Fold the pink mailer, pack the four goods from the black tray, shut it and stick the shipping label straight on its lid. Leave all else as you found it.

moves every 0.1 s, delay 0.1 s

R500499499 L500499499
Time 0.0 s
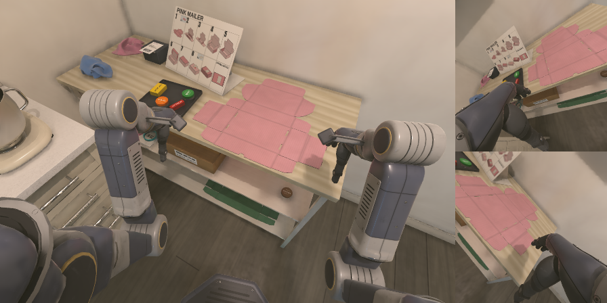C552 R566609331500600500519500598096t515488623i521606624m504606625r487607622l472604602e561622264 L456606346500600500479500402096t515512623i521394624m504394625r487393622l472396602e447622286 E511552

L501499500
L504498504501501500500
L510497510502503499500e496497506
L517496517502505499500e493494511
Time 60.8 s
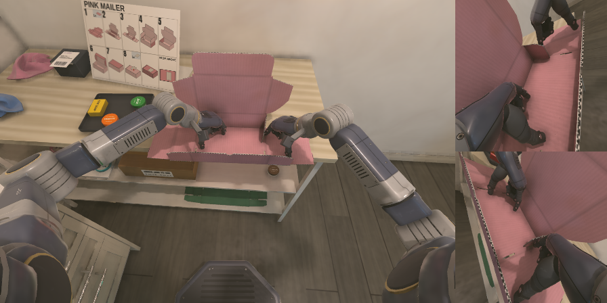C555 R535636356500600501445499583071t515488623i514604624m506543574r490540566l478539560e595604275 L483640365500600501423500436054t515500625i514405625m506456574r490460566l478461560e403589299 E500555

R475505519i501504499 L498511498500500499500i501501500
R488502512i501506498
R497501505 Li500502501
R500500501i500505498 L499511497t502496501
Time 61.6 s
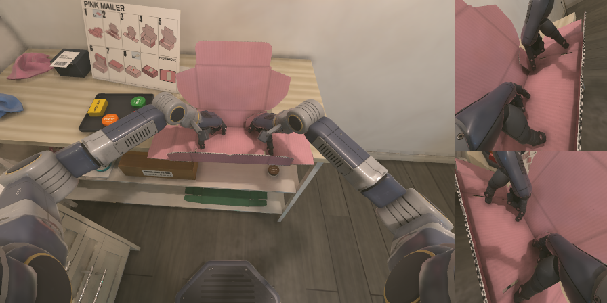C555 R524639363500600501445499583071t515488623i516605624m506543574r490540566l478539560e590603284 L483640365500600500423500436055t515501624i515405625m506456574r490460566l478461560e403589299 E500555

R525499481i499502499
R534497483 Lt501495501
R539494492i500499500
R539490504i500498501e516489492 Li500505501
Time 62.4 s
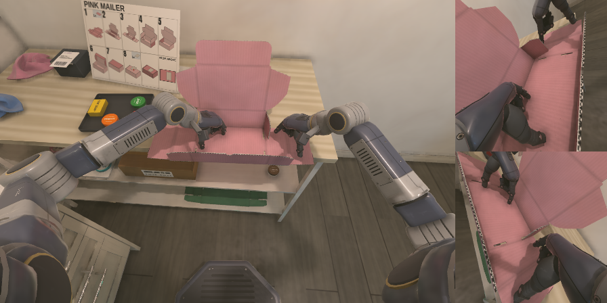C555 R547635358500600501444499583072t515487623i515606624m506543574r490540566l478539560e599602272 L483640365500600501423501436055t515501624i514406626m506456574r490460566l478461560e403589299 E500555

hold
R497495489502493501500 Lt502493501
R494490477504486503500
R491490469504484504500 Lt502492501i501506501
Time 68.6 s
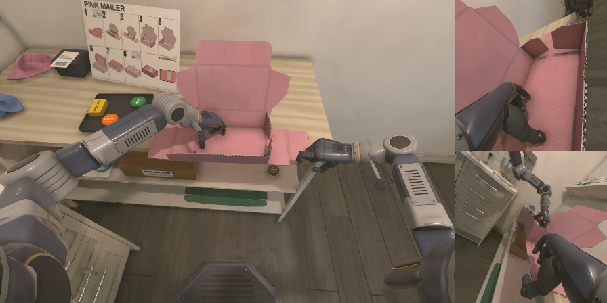C555 R559642337459590511412457522029t515515612i516577610m506543573r490540566l479539559e598609254 L483640366500600500424500435053t515500625i515407625m506456574r490460566l478461560e403589299 E500555

R498505518i500502500 Li501505501
R499496519
R499491514
R499485508500500500500e507491508
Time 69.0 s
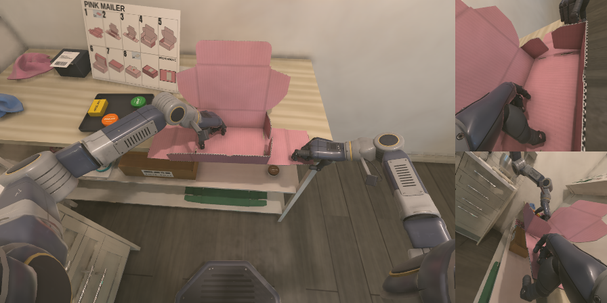C555 R559646343459591511412458522033t515513609i515580610m506543574r490540566l479539560e598608261 L483640366500600501424501435053t515500624i515407625m506456574r490460566l478461560e403589299 E500555

R498479503 Lt501488500i501505501
R496474501500500501500
R493470502500500502500
R490467503500500502500
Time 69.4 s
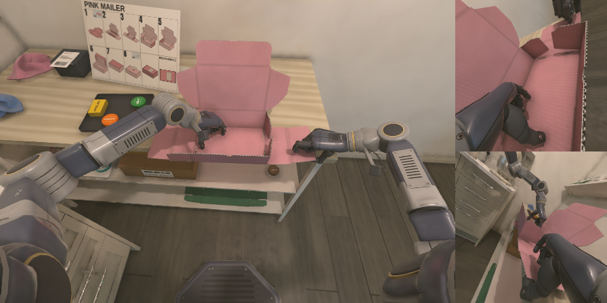C555 R558637346459590511412457522034t516513609i515580610m506543574r490540566l479539560e600605263 L483641366500600501424501435053t515499624i515407625m506456574r490460566l478461560e403589299 E500555

R486466504501500502500e506493505 Lt501489501
R482467504501500503500t499500500e505493506
R479470503501500503500
R475473503501500503500
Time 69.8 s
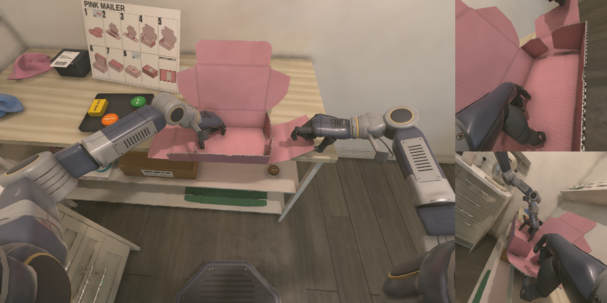C555 R552622347455589512414454521034t516513610i515581610m506543574r490540566l479539560e603602265 L483640366501600501424501435053t515500624i515407626m506456574r490460566l478461560e403589299 E500555

R472476503500500503500
R468479503500500502500
R466483503e499496512
R465488504500500499500t500501499e499494514
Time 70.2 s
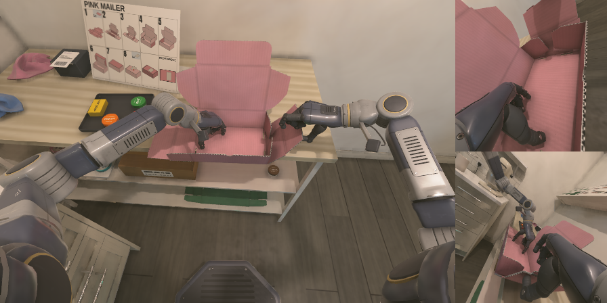C555 R540611348452587512416451521034t515513610i515581610m506543574r490540566l479539560e602601269 L483640366501600501424501435053t515500624i515407626m506456574r490460566l478461560e403589299 E500555

R464493504500500498500e496495517
R466495504499500496500e496493518
R472494504499500494500e499487520
R485482503498500493500
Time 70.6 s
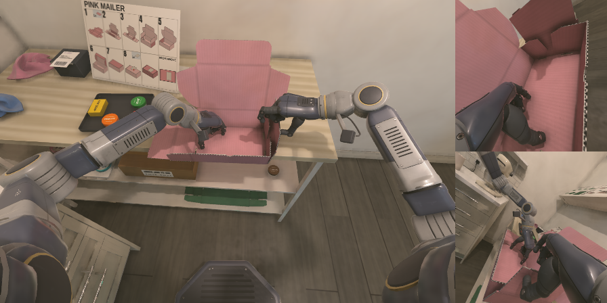C555 R525607350456589511414454522034t515513609i515581610m506543574r490540566l479539560e601598276 L483640366501600501424501435053t515500624i515407626m506456574r490460566l478461560e403589299 E500555

R495472503498500491500t500501500
R492483511497502487500 Li500504500
R484502521496504485500
R478515528495505484500t500499501e483469539
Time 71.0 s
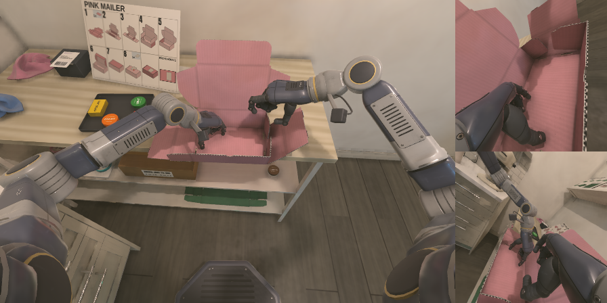C555 R520600353470595508408468524033t515514609i515581610m506543574r490540566l479539560e602586287 L483641366501600501424501435053t515500624i515407626m506456574r490460566l478461560e403589299 E500555

R477519529495505484500e477472538 Lt501489502
R485513518498503490500e483485523
R495505506e494496507
Lt501489501
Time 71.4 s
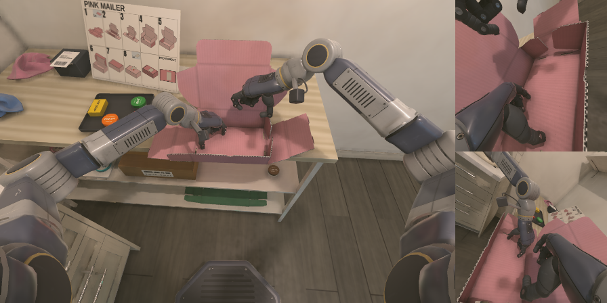C555 R513606362490599503405490531034t515513610i515581610m506543574r490540566l479539560e594576301 L483640365500600500424500436053t515500625i515407625m506456574r490460566l478461560e404589299 E500555

hold
R500500500500500500500 Li501504501
hold
Rt500500501i500501502m500500501 Lt502490500
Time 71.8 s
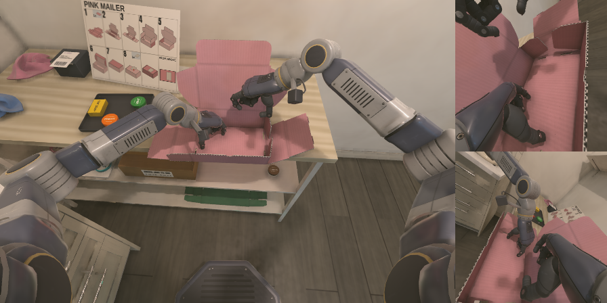C555 R513606363490599504405490531034t515513610i515581610m506543574r490540566l479539560e594575301 L483640365500600500424500436053t515499625i515407625m506456574r490460566l478461560e403589299 E500555

Rt501496507i500506509m499501512r500499505l500499501
Rt502488513i502516514m498511532r499502527l502497513
Rt501480512i503521511m498539547r496528551l499509538 Lt502491501
Rt498480506i505516505m498559538r497558550l493541547 Lt502491501
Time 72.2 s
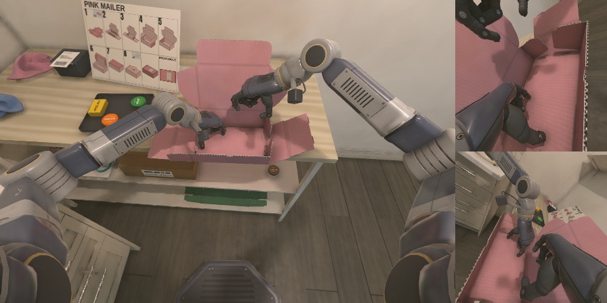C555 R513606363490599503405490531042t516509617i515588620m506544587r490538574l479538562e594575301 L483640365500600501424501436053t515499624i515407625m506456574r490460566l478461560e403589299 E500555

Rt501486501i504506501m499552519r498559529l491562531
Rt500494500i503503500m500526503r500543506l494555507
Rt500497500m500510500l499527495
Rm500504500r500509498l500512494 Li500504501
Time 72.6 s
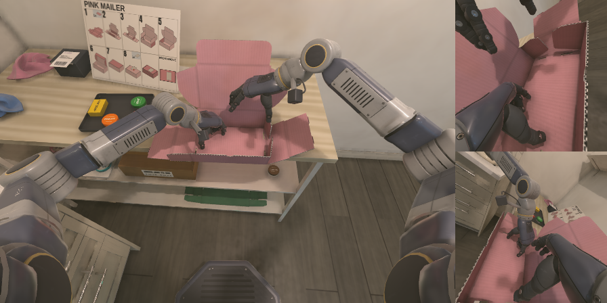C555 R513606363490599503405490531096t517488623i520604625m504602626r487598623l471593608e594575301 L483640365500600501423501436053t515499624i515407625m506456574r490460566l478461560e403589299 E500555

hold
Rt499509502i500494501m500494500r500495499l500497502 L499506497t502497501i500498501
Ri500489501m500488500r500488500l501493504 L499490497t502506499i500491499
R500502500t500509501r500488500 L500471497t503507499i501488497
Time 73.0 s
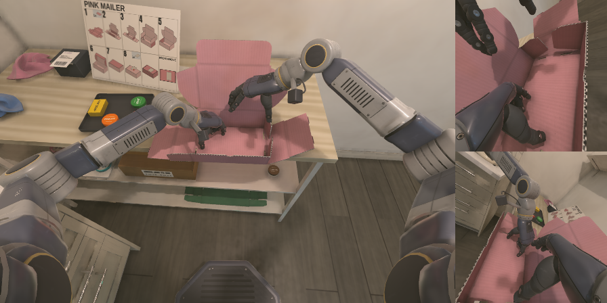C555 R513606363490599503405490531096t515489623i521603625m504605626r487606621l471603603e594575301 L483640365500600500423500436052t515498625i515406626m506456574r490460566l478461560e403589298 E500555

R501506498500501498500m500496500r500494500 L500457498t500511499e494480508
R501514496499501497500t500503500m500498500r500498500l500498501 L496457497t498509499i500495499
R500526497498502495500t500501500i500502500 L484464498t498507499
R499537498498503493500t500508501i500497500m500497499e494506502 L471475499501499499500
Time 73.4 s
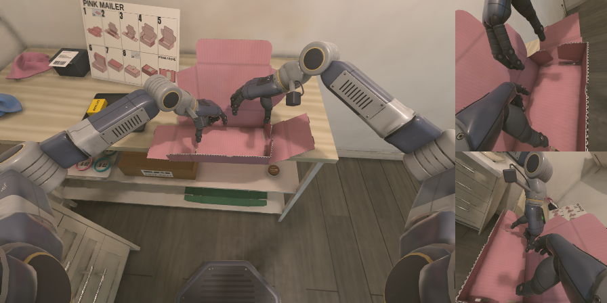C555 R513609362493600503405492532081t515498624i521593626m504595626r487594621l472596607e594576300 L482625364500600501423501436068t517509624i516394623m506456574r490460566l478461560e400582300 E500555

R499540499498503495500t500501500i500501500m500500499e494510500 L460488498501498499500
R499540499499501498500t500508501i500496500m500499500e494516497 L453497496501497499500t499500500
R500540498500500499500t500498499i500501499m500501500e494519495 L452500495
R500538498e494517495 L452499496500498499500
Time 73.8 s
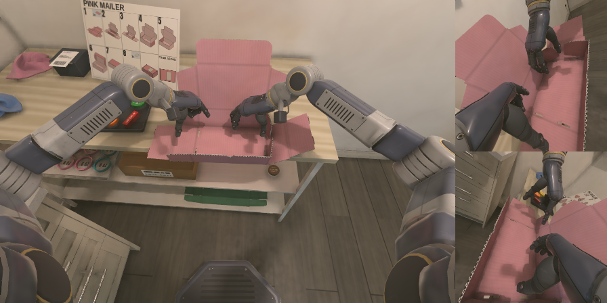C555 R513626362500600500406500535076t515502625i521593626m504593625r487594621l472595607e592581300 L466619363502600502425503434072t516512623i515394624m506456574r490460566l478461560e391581291 E500555

R500530498i500502500 L453500497501498499500
R500521499 L453501498501498499500
R500517499 L453500498501498499500e488502477
R501513499 L458500498500498499500e491500482
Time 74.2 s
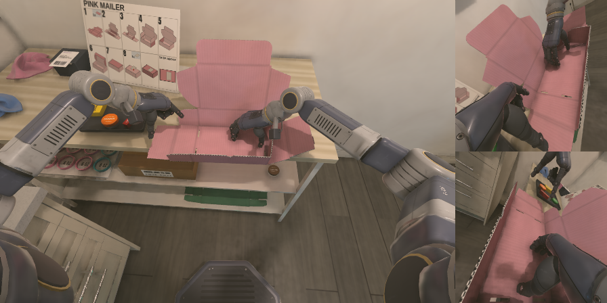C555 R513640362500600500406500535078t515501624i521593625m504594625r487594621l472595607e590587298 L445619362503600504427505431072t515512623i515394624m506456574r490460566l478461560e384584279 E500555

R502513498 L476501499e496500491
Rm500502501
L502501502500500501500
L502500501
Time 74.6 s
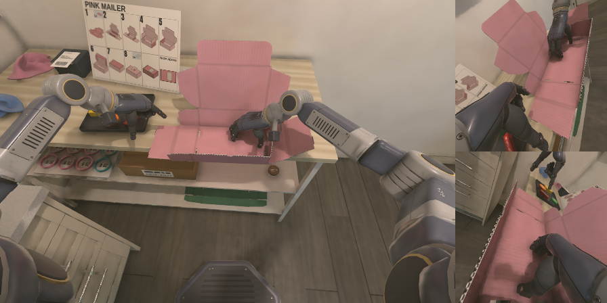C555 R513641363499600501406499535077t515500624i521593626m504592625r487594621l472595607e590588299 L434619363505600504429506430072t515512623i515394624m506456574r490460566l478461560e382584275 E500555

Rt500501501
Rm500503502 L500504505
Ri500501499 L499516520498499501500
Rm500504502 L499527534497499502500
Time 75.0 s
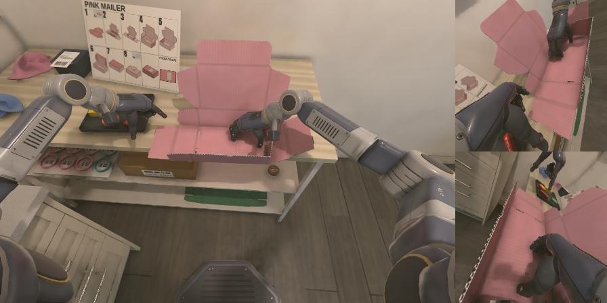C555 R513640363499600501406499535077t515500624i521592626m504592625r487594621l472595607e590588299 L434620364504600504429506430072t515512623i515394624m506456574r490460566l478461560e382584276 E500555

Ri500502499 L503530539498500503500
Ri500501500m500505501 L509527536499500503500e521498532
Ri500500501m499506502 L520518526e518497526
Rm499507502 L527509510
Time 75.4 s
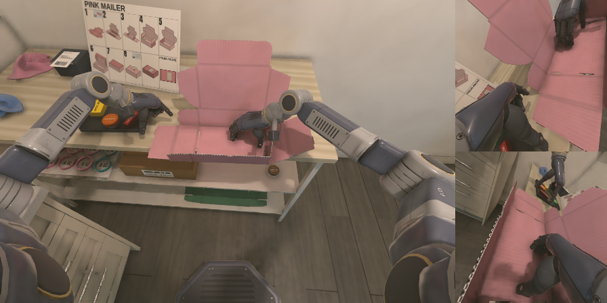C555 R513640363499600501406499535078t515499625i521594625m505591625r487594621l472595607e590588299 L435632378501600500429501430071t515512623i515394624m506456574r490460566l478461560e390584289 E500555

Rt500502500 L523503488
Rm499507502 L517500470
Rt500502500m499508501 L515499462
L521500463e490506481
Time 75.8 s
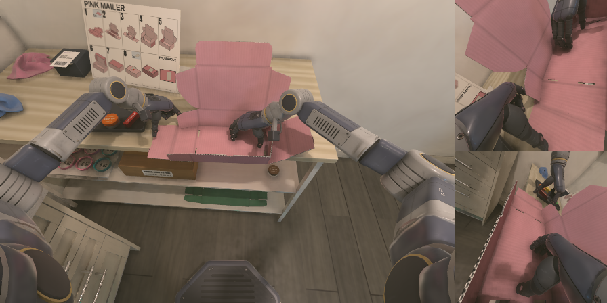C555 R513640363499600501406499535078t515500624i521594626m504592625r487594621l472595607e590588299 L444634375500600501429501429071t515512623i515395624m506456574r490460566l478461560e391586288 E500555

L529503471499500500500e496504491
Rm499508502 L536506480e505505502
L542509491i501500500e513506512
L542510502e518504520
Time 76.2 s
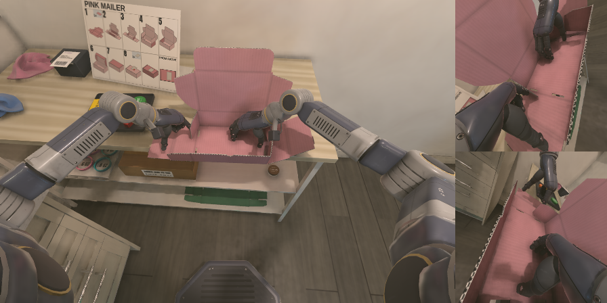C555 R513640363499600501406499535077t515500624i521594626m504592625r487594621l472595607e590588299 L456635362500600501430501429071t515512623i515395624m506456574r490460566l478461560e389589284 E500555

Rm499509501 L536508512e520501524
L527505517e519499522
L514503513i501498499e512499513
L504502505e504500504
